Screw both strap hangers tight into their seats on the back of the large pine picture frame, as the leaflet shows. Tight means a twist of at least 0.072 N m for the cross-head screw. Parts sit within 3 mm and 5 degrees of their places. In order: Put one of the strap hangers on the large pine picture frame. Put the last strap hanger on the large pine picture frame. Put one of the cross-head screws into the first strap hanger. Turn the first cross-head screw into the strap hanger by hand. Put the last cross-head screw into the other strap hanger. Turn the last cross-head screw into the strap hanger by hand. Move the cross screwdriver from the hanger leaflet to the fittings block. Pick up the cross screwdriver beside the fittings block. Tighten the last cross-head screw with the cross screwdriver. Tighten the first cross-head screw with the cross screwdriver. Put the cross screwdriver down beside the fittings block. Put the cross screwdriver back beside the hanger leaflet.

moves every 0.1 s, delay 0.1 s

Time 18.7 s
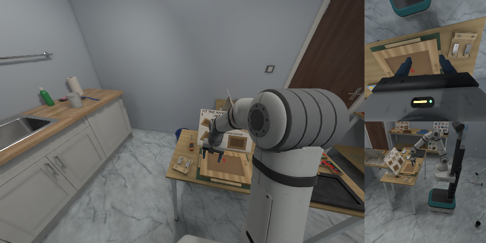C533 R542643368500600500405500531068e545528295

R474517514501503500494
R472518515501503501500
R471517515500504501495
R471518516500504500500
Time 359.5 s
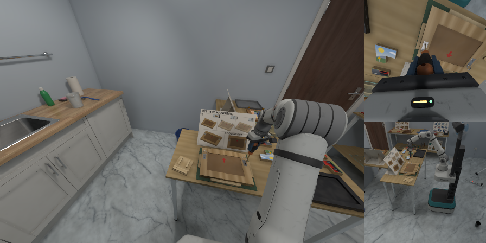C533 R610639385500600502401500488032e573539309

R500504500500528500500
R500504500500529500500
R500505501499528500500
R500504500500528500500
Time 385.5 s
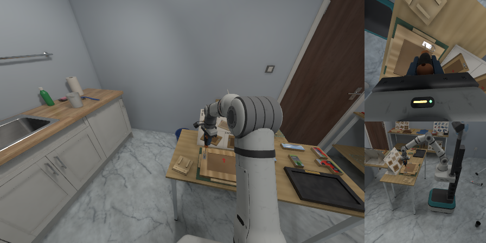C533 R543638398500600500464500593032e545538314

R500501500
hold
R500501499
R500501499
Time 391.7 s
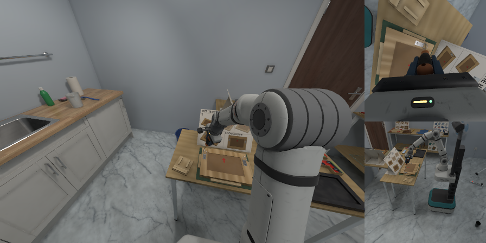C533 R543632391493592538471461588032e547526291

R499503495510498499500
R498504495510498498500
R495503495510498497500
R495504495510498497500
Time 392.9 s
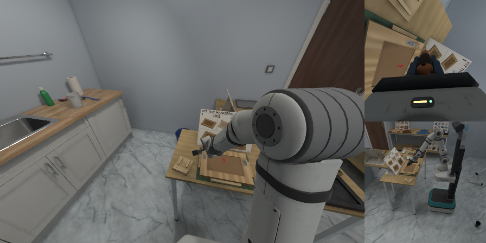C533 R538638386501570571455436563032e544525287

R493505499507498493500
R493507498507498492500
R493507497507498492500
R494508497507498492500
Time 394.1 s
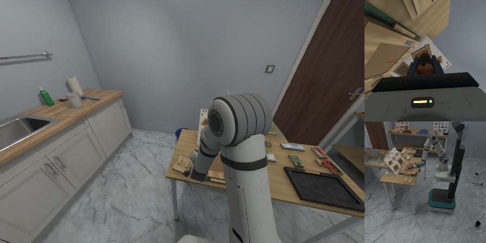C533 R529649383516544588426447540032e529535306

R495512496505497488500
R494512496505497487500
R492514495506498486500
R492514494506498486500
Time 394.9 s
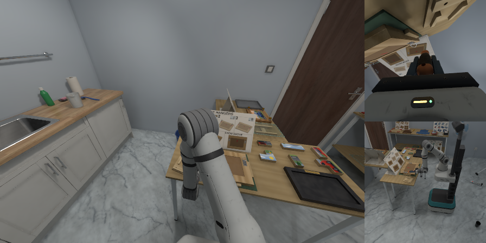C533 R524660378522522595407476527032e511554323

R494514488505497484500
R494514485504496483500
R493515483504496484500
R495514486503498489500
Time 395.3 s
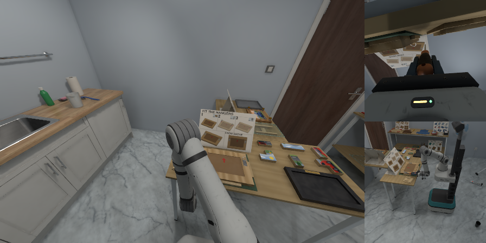C533 R522666371520511597402496521032e501568328

R498515490503499495500
R500515493503500499500
R500513495
R499512496502500500500
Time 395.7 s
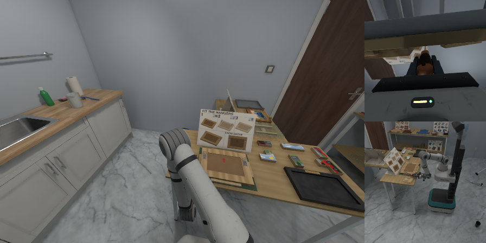C533 R521673368520507598402500520032e495579331

R500510496502500500500
R500508497
R499506498501500500500
hold
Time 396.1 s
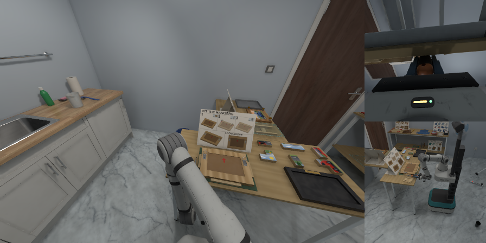C533 R521676367520505598402500520032e493585333

hold
hold
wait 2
R500501500
R500502500
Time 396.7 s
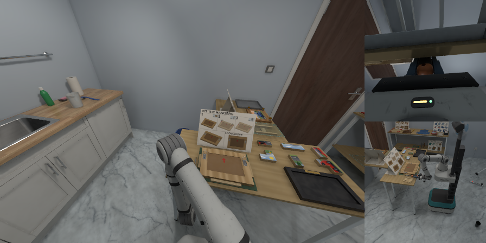C533 R521677367520505598402500520032e493585333

R500503500
R500503500
R500502499
R500502499
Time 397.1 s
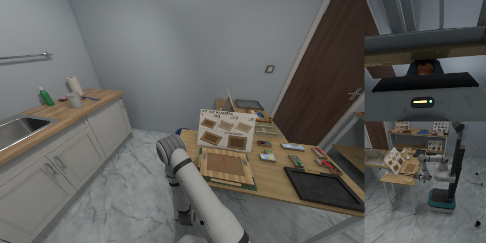C533 R521678367520505598402499520032e492587333

hold
R500501499
R500501499
R500501500
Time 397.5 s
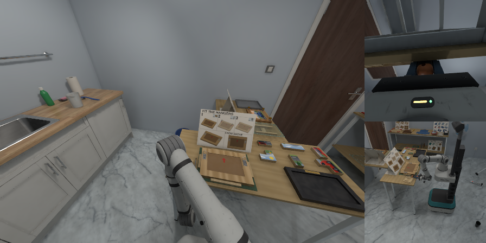C533 R521679366520505598402500520032e492588333

R500501501
hold
R500499500
hold
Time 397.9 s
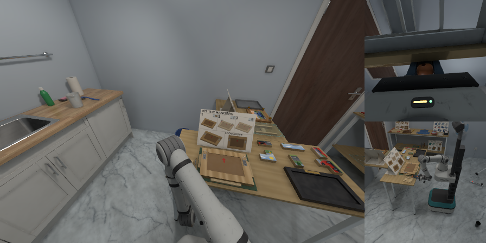C533 R521679366520505598402500520032e492588333

hold
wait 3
R500500500500500500514
R500500500500500500509
hold
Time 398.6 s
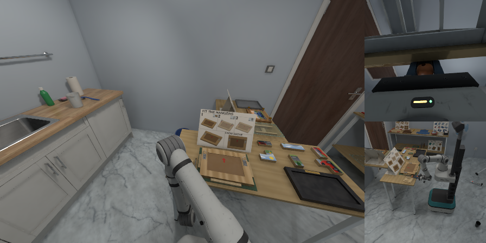C533 R521679367520505598402500520033e492588333

hold
hold
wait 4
R500500500499500500500
R500500499497500500500
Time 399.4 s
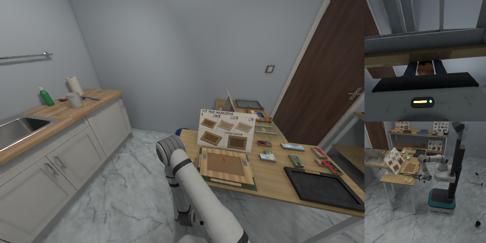C533 R521679367520506598402500520041e492587333

R500499498494500501500
R500499497493500502500
R500499497491500502500
R500499497489500502500
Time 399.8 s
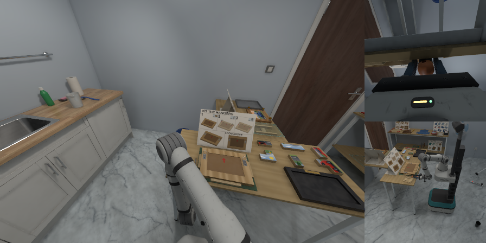C533 R521679366520515597402500520041e493581331

R500499496488500503500
R500499497488500503500
R500499497489500502500
R500499497489500502500
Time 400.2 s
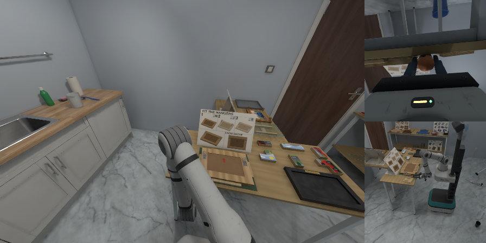C533 R521678364519532593402500520041e498569327

R500500497488500503500
R499500498488500503500
R499500498488500503500
R499500498489500502500
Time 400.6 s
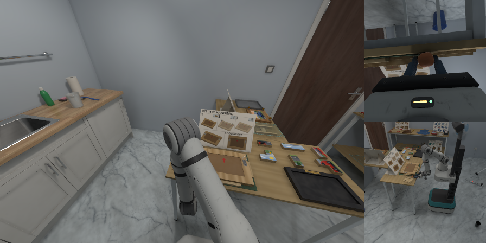C533 R520678363518548586402500520041e504558322

R500499499489500502500
R500500499488500503500
R499500498488500503500
R499500498488500502500
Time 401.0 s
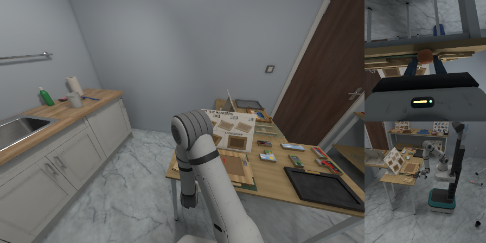C533 R520678363516562577402500520041e511549317

R499500499489500502500
R500501499489500503500
R500501499488500503500
R500501500488500503500
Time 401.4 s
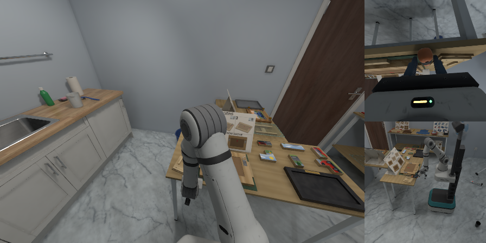C533 R520679362513574566402500520041e518543313

R500501500488500502500
R500502500489500502500
R500502499489500502500
R500501499489500503500
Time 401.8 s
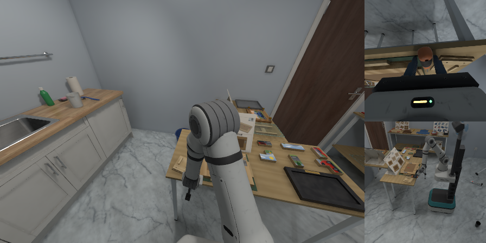C533 R520679362511584553402500520041e523540311

R499501499490500502500
R499502500493500502500
R499501500495500501500
R500500501497500501500
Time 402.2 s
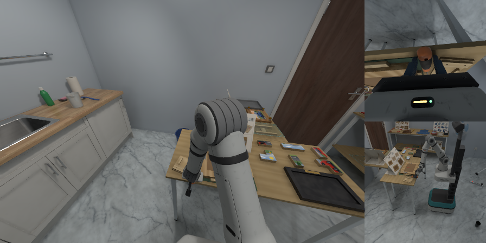C533 R520680362509590543402500520041e525539311

hold
hold
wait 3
R501501500
R501501500500500500492
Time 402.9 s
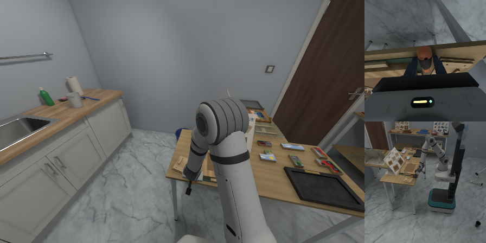C533 R520680362508590542402500520041e526539311

hold
hold
hold
R500500499500500500492
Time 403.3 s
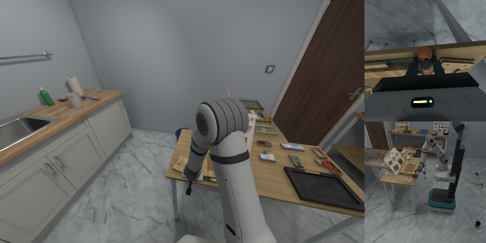C533 R520680362508590542402500520034e526539311

hold
hold
R500500500
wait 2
R500497500
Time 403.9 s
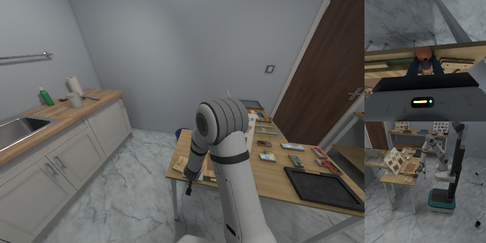C533 R520680362508590542402500520033e526539311

R500494500
R501490500
R501487500
R500482500
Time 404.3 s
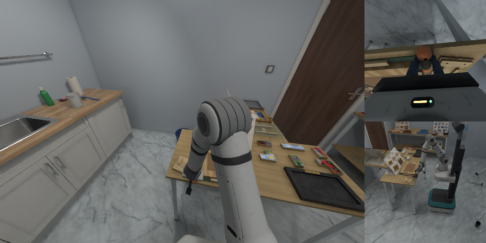C533 R520677362508590542402500520033e527536308

R498479503
R492485513501499503500
R486493525503497505500
R483498531503496506500
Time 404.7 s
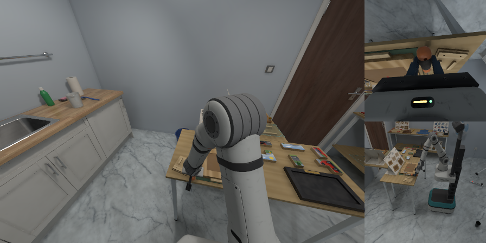C533 R518671366505590543402497519033e529534305

R483498531503496506500
R483497530502496506500
R484497530502496506500
R486497528502496505500
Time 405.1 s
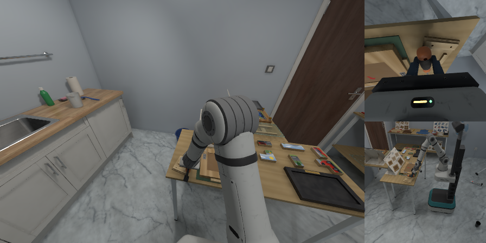C533 R511670378495589546402488513033e528538310

R488497527501497504500
R489497526500497504500
R491497526500497503500
R493498525500496502500
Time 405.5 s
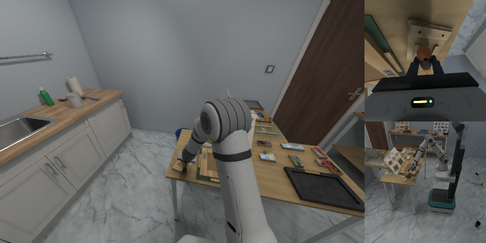C533 R506670389488588546402482508033e529541315

R495498524500497502500
R498499523499498501500
R500498523499498500500
R502498523499498498500
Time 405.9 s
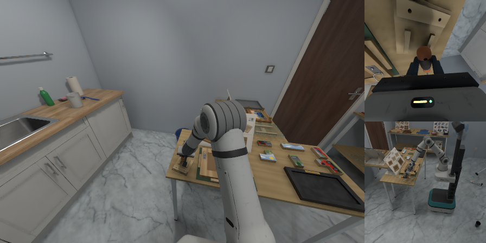C533 R504670399483588545402479504033e529545320

R503498523
R505498521499499498500
R507499520499499497500
R510499520500499496500
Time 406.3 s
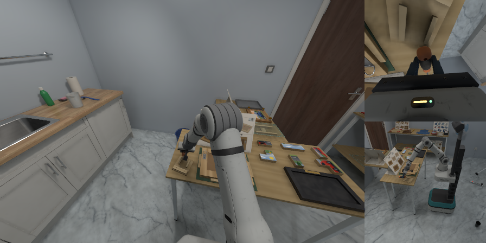C533 R506669409485589542402482502033e530548324

R512500520500500496500
R514499520500501496500
R516499520500501495500
R518499521500501494500
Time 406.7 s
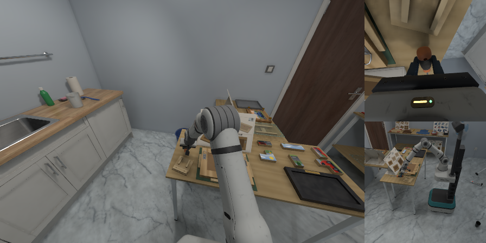C533 R511669417490590542401488502033e531552328

R519499522500502494500
R520499523501503493500
R520499522501503493500
R513507513
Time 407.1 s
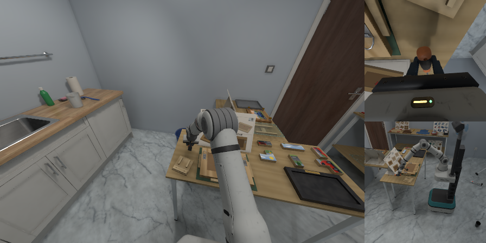C533 R519669427500591542400498505033e532557333

R504515504
R499517500
R499514500
R500510500
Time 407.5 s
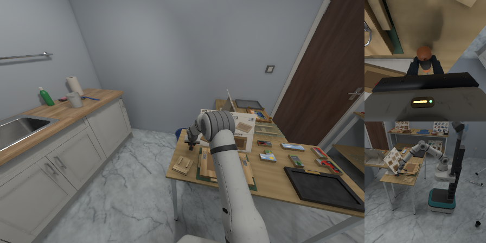C533 R521675429503591542400500506033e532561336

R500507499
hold
hold
hold
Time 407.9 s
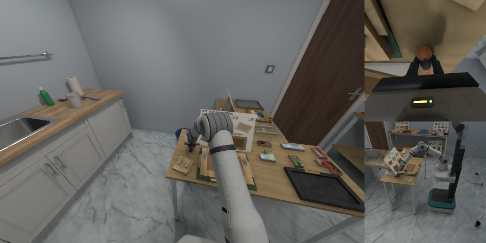C533 R521678429502591542400500506033e532562336

R500500500
R500502500
R500503500
R500503500
R500502500
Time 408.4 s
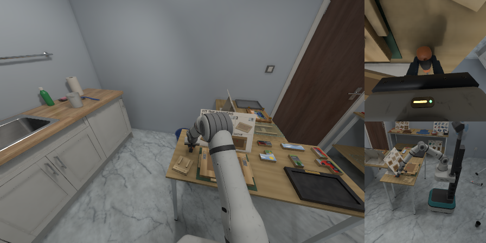C533 R521679429502591542400500506033e532563337

R500502500
hold
hold
R500500499
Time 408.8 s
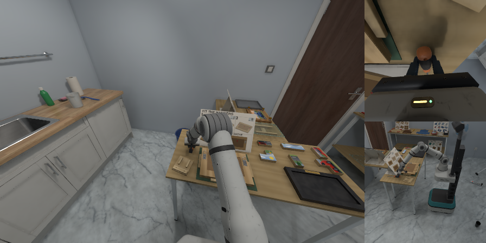C533 R521680429502591542400500506033e532563337

hold
R500500499
R500500499
hold
R500501500
